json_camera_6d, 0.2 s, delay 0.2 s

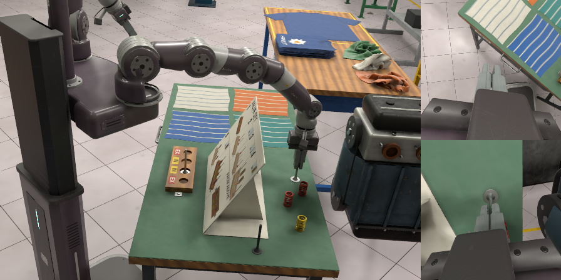R 304 84 1561, -6 86 51, 100 7 1, 6. L -318 -436 1842, 43 62 66, 47 48 -74, 6. Base. Camera 1732, 6 -86 -51
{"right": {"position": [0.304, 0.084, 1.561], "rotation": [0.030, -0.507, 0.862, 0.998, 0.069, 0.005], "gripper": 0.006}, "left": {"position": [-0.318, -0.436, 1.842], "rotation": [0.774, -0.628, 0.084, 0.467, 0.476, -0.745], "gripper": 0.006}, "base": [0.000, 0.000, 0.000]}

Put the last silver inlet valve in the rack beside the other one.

{"right": {"position": [0.306, 0.048, 1.539], "rotation": [0.039, -0.506, 0.862, 0.997, 0.075, -0.002], "gripper": 0.004}, "left": {"position": [-0.318, -0.436, 1.842], "rotation": [0.773, -0.628, 0.084, 0.467, 0.475, -0.745], "gripper": 0.003}, "base": [0.000, 0.000, 0.000]}
